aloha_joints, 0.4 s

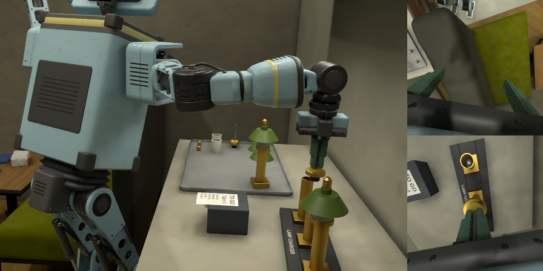R joints 107 134 -82 83 -90 97 -79, 3 -766 1048, 0 0 -100, 49 -87 0, 7. L joints 3 139 37 119 138 -79 47, 353 249 1213, 0 0 -100, 0 100 0, 110. Torso joints 472. Base. Camera -955 -1035 1382, 81 51 -28, 54 -84 4
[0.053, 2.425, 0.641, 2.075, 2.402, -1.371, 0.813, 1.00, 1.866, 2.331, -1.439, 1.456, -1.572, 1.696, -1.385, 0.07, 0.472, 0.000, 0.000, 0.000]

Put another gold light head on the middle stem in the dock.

[0.058, 2.425, 0.642, 2.073, 2.403, -1.375, 0.813, 1.00, 1.867, 2.348, -1.434, 1.386, -1.586, 1.695, -1.415, 0.00, 0.471, 0.000, 0.000, 0.000]
